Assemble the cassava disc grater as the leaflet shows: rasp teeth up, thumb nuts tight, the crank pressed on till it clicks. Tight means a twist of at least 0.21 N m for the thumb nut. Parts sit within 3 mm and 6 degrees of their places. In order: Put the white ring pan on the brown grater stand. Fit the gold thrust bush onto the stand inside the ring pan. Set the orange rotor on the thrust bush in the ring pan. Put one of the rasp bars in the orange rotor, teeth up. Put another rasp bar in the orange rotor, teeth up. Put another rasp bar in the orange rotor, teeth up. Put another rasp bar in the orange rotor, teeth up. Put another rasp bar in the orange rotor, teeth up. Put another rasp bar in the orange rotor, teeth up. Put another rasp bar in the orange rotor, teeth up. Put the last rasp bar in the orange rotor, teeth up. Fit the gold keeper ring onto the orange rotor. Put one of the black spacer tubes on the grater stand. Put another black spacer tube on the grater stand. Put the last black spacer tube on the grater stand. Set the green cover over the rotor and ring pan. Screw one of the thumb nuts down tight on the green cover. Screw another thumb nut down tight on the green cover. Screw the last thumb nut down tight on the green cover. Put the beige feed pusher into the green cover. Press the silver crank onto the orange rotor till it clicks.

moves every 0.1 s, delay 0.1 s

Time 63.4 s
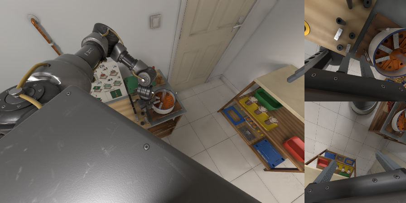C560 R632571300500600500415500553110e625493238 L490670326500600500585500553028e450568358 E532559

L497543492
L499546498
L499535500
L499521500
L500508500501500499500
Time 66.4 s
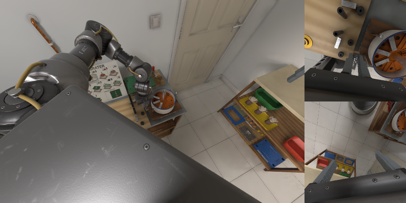C560 R632570300500600500415500553110e625493238 L489666341500600500589500545015e443561359 E532559

L531491547501503500500e523489502
L542491544501503500500e534493501
L545495541501502500500e540496499
L542502539501502500500e541501496
L532518532501502500500e539513493
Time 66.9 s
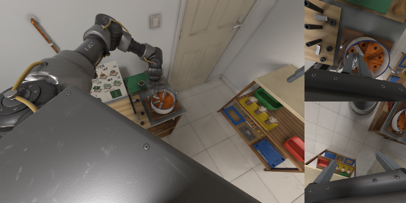C560 R632571300500600500415500553110e624493238 L509664365500600500591500541015e460559359 E532559

L522532522
L512534512
L504528504
L500517500
L500505499500501500500
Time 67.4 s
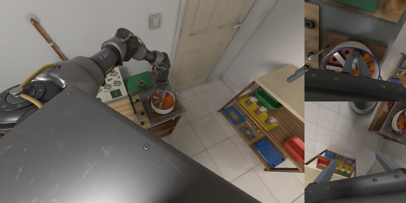C560 R632571300500600500415500553110e625493237 L516678371500600500592500540015e471569354 E532559

L499500500
L499500500500500500500
hold
hold
L499503499
L499505499
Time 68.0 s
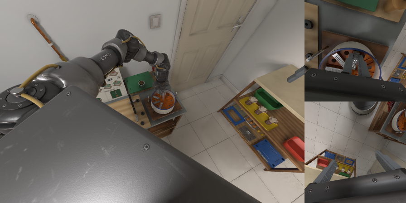C560 R632571300500600500415500553110e625493238 L515679371500600500592500540015e471570354 E532559

L500506500
L500505500
L500505500
L500504500
hold
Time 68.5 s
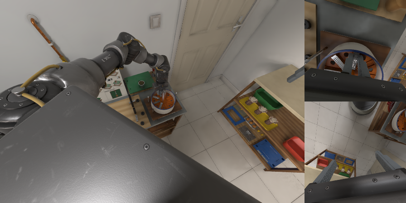C560 R632571300500600500415500553110e625493238 L515682371500600500592500540015e472572353 E532559

hold
L500501500500500500514
L500501500500500500511
hold
L500500500
L500497500
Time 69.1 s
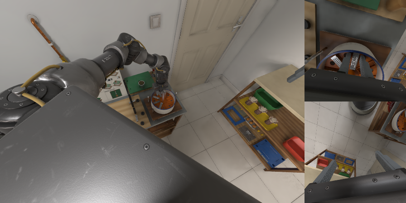C560 R632571300500600500415500553110e625493238 L515682371500600500592500540026e472572353 E532559

L500486499
L498474498
L491464492500501500500
L483461483500501500505
L472474474500502500500e465477509
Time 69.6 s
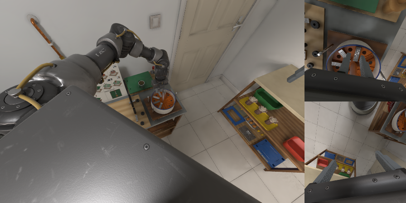C560 R632571300500600500415500553110e624493238 L512668367500600501592500539026e463562358 E532559

L463491465499504500500e463488506
L458505459499504500497e462500503
L456513457499504500500
L456518457499504501500
L457518457499504501500
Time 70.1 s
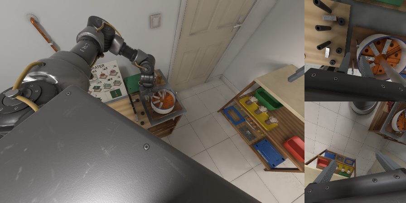C560 R632570300500600500415500553110e625493238 L490669346500600500595500532028e444562359 E532559

L458518458500504500500
L461519460500504500500e467524490
L468527467
L477534477499502500500
L487533487
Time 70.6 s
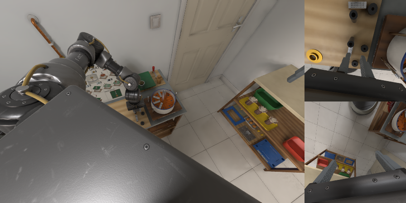C560 R632570300500600500415500553110e625493238 L472683328500600500596500527028e430575354 E532559

L495527495
L499516499
hold
hold
hold
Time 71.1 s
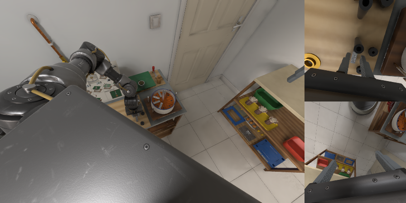C560 R632571300500600500415500553110e625493238 L470691326500600500597500526028e429580352 E532559

L500508500
L500516500
L499517500
L499513501501500500480
L499507500
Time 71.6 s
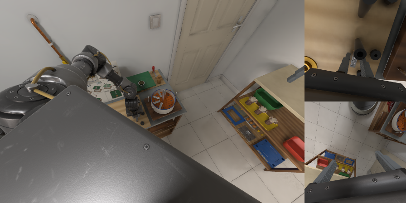C560 R632571300500600500415500553110e625493238 L470697326500600500597500526028e430585350 E532559

L500502500
hold
hold
hold
L500498500
L500488500
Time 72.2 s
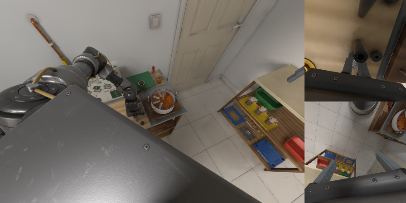C560 R632571300500600500415500553110e625493238 L470698326500600500597500526015e430585350 E532559

L500475500
L499460500e494473509
L499451500e494467511
L502452505e496467510
L506460511499502501500e500471508
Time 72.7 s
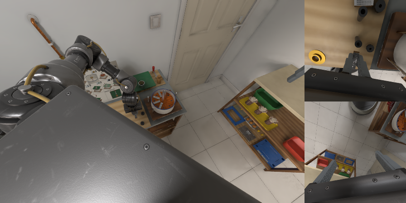C560 R632570300500600500415500553110e625493238 L470677327500600501597499526015e426571354 E532559

L512471523499506501500e504475507
L517482534500510500500e508480506
L522489544500512500500e514483506
L526491551500513500500
L528492553500513500500
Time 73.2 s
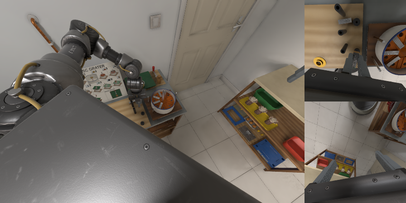C560 R632571300500600500415500553110e625493238 L480667347500600500600500508015e432561357 E532559

L528493551501513500500
L533492547501514500500
L539493541501515500500e544492504
L547493532501515500500
L552493521501513500500
